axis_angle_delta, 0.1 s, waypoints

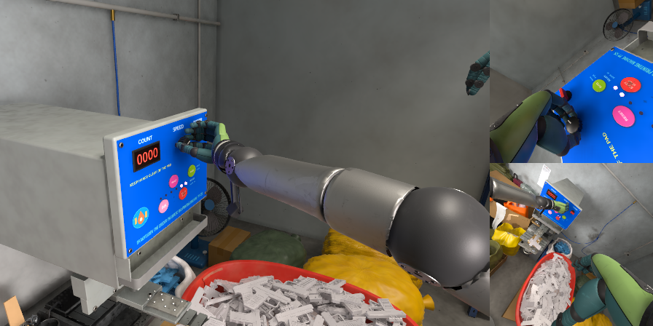R 391 0 1509, 0 0 -100, 89 46 0, 96, tips 15 -12 123, 21 106 124, 4 106 125, -13 107 122, -28 104 102. L 833 445 1347, 85 53 0, -53 85 0, 21, tips 14 -28 123, 22 -65 125, 4 -64 125, -12 -60 122, -27 -62 109. Camera 165 754 1570, 76 -55 -34, -57 -82 5

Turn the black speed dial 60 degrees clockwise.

right position: 0.0 0.0 0.0
left position: 0.0 0.0 0.0; rotation: -0.88 -0.48 0.00 2.8; gripper: 0.6; thumb: 0.6 -2.4 -0.8; index: -0.2 1.9 -0.6; middle: 0.0 0.9 -0.3; ring: 0.0 0.4 0.0; little: 0.0 0.4 0.0
